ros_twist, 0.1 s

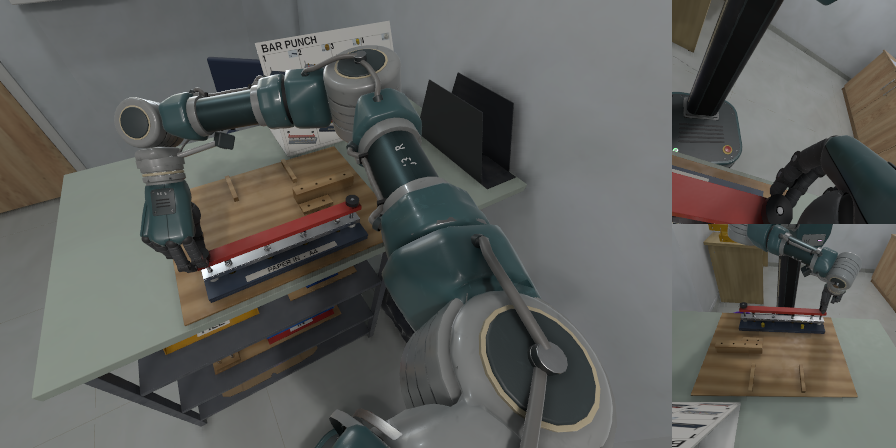R 491 -125 907, 0 -1 -100, -78 63 0, 20, tips 13 30 124, 24 66 125, 6 65 125, -10 40 61, -21 39 55. Base. Camera 106 -61 1344, 43 -48 -76, -75 -67 0

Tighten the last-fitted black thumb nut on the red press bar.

twist: {linear: {x: -0.010, y: 0.000, z: 0.000}, angular: {x: 0.03, y: 0.02, z: -1.91}}
gripper: {position: 0.005}
thumb: {thumb_x: 0.005, thumb_y: 0.011, thumb_z: -0.010}
index: {index_x: 0.000, index_y: 0.000, index_z: 0.000}
middle: {middle_x: 0.000, middle_y: 0.000, middle_z: 0.000}
ring: {ring_x: 0.000, ring_y: 0.000, ring_z: 0.000}
little: {little_x: 0.000, little_y: 0.000, little_z: 0.000}
cmd_vel: {linear: {x: 0.000, y: 0.000}, angular: {z: 0.00}}
